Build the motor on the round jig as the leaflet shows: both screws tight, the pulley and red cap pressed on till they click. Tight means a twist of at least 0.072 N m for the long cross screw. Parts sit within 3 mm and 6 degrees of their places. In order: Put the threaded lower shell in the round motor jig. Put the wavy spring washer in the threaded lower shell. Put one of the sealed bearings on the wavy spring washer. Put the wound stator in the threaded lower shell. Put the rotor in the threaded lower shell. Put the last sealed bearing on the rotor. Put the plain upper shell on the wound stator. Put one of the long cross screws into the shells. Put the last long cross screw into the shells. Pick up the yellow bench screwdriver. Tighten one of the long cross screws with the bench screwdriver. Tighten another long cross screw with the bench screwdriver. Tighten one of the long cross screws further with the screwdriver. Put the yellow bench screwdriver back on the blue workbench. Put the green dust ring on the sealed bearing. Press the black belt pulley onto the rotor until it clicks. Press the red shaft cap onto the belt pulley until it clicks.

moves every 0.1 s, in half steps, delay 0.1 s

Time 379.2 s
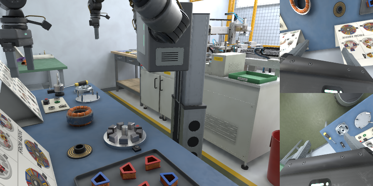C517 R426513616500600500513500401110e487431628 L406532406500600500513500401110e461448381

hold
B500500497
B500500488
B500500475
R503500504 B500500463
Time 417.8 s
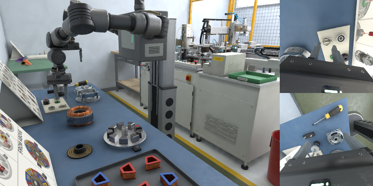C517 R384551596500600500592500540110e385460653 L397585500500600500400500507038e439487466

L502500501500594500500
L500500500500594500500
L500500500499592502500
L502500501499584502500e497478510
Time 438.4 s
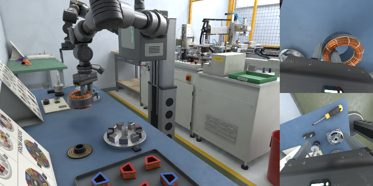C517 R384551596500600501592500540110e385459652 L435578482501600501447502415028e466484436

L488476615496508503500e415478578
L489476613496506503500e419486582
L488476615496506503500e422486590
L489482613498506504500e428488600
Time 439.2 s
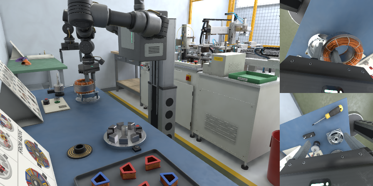C517 R384551596500600501592500540110e385460652 L430576527502600501440502420028e437483472

L494502578498504504500e468502580
L494502560498504504500e477502567
L496502543e484492553
L498496521e492490534
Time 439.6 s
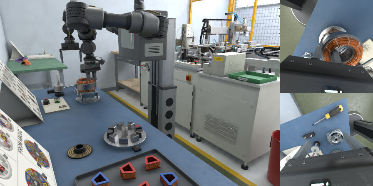C517 R384551596500600500592500540110e385459652 L428578540502600502438503422028e433485482

L501492507495500504500
hold
L501490498495500504500
hold
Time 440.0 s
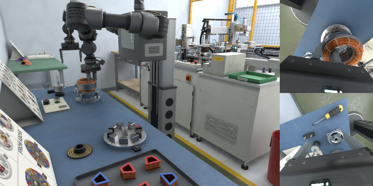C517 R384551596500600500592500540110e385460652 L428578542501600502438502422028e432485485

L500490500494500503500
hold
L502488501495500504500
hold
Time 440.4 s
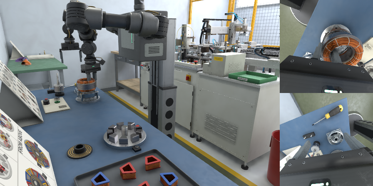C517 R384552596500600500592500540110e385460652 L428579542501600501438501422028e432485486

L501490498495500504500
L501490498
L500494500495500504500
L503502499495502506500
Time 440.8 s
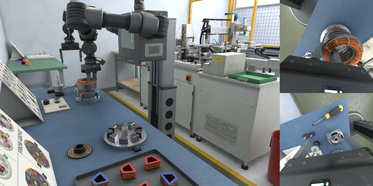C517 R384551596500600500592500540110e385460652 L428579542500600500438500422028e432485486

L503510499
L503512499
L501512498
L501512498
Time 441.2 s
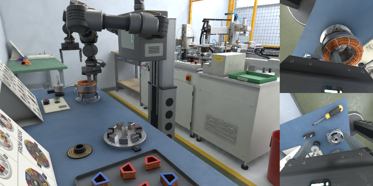C517 R384551596500600500592500540110e385460652 L429583541499600500437499422028e431488487

L500508500
L502498501
hold
hold
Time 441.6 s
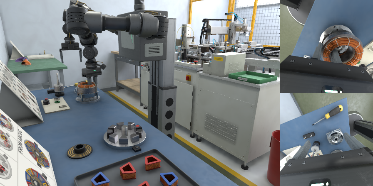C517 R384551596500600500592500540110e385460652 L428585541499600499437499422028e431490487

L502492501
L500500500500500500522
hold
hold
hold
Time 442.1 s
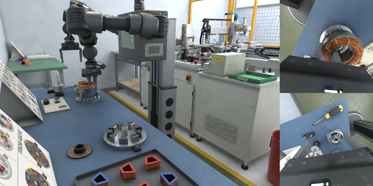C517 R384551596500600500592500540110e385460652 L428585541500600500437500422028e431490487

hold
hold
hold
hold
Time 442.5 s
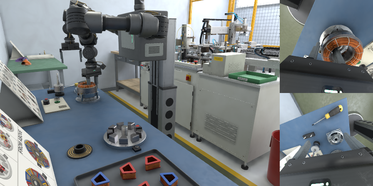C517 R384551596500600500592500540110e385460652 L428585541499600500437500422049e431490487

hold
hold
R492504476500502500460 L502472501
R485510451500506500460 L503444499e506448501
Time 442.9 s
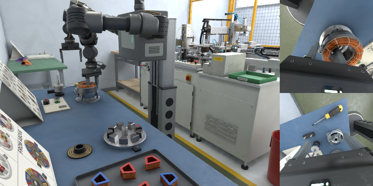C517 R383552595500600500592500540110e384460651 L429583542499600499437499422050e431489487

R476516425500510500460 L503418490e515406497
R473518409500512500500 L504412475e524402479
R468520400499512502460 L508430446e534428448
R469522399499512502460 L512458416e540462417
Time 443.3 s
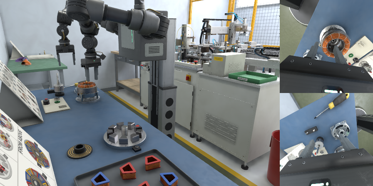C517 R379555581501600501594499534073e382461639 L429569539499600499437499422050e434475485

R468522400499512502466 L516478396e548480403
R470520406499510502500 L516484391e554486404
R474516424499508502500 L516486391
R483510446497506501500 L516486396
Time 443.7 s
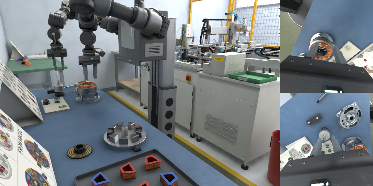C517 R372560560500600501597500526032e381466616 L432564516499600500437499422050e446468462

R491504473 L517486396
L517484394
L515484393e582488423
L515486393e583492430
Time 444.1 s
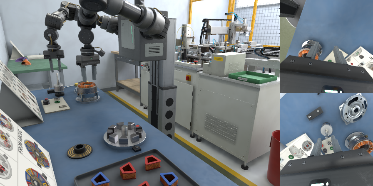C517 R371560556500600500597500525032e381467613 L435561497499600500437499422050e457468449

L514486399
L515486406
R500500500 L512490425
L507492447
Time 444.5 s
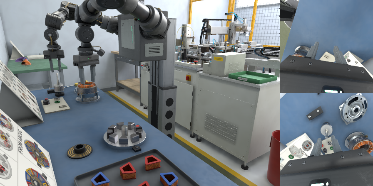C517 R371560556500600500597500525032e381467613 L438558477499600500437499422050e474467435

L504496475
L502498492
hold
hold
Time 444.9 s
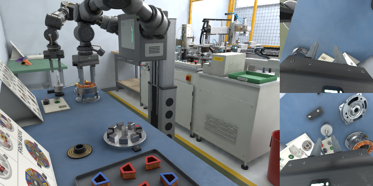C517 R371560556500600500597500525032e381467613 L439558472499600500437499422050e480468432

hold
L500500500
hold
R498500499
hold
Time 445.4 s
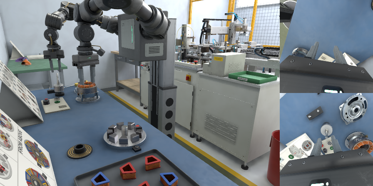C517 R371560556500600500597500525032e381467613 L439558472499600500437499422050e479468432

hold
hold
R502518501
R502538501502502501500
R502552501
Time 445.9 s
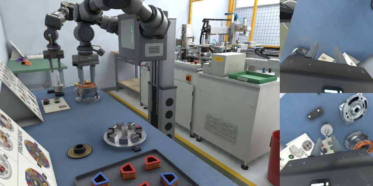C517 R371561556500600500597500525032e381468612 L439558472499600500437499422050e479468432

R498550499
R500548500
R499542502
R502524501
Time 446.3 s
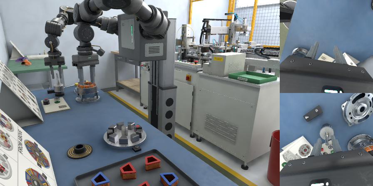C517 R371571556500600501597500524032e379475611 L439558472499600500437499422050e479468432

R502510501
hold
hold
R500498500501500498468
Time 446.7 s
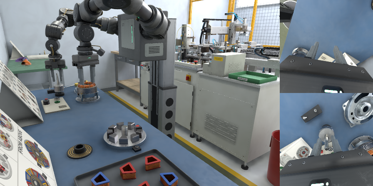C517 R371575556500600500597500524032e379478610 L439558472499600500437499422050e479468432

hold
hold
hold
hold
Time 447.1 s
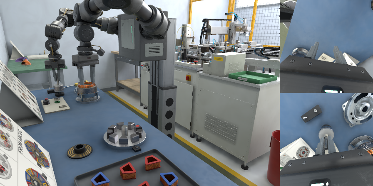C517 R371575556500600501597499524011e379478610 L439558472499600500437499422050e479468432

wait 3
R500472500e505474503
R506444497
R531420484
R562414471
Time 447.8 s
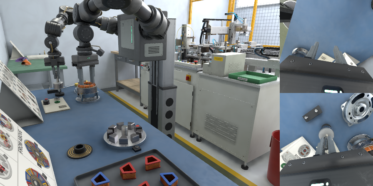C517 R372569556501600501597499524011e380474610 L438558472499600500437499422050e479468432

R585422463
R591436459
R594444458e526460462
R592444457e529460457
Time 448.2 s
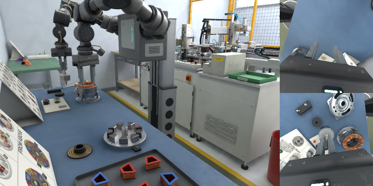C517 R390554547500600501597500524011e385463604 L439558472499600500437499422050e479468432

R594448456e533462454
R597454456e536468449
R602470456e535480441
R596486457e534490439
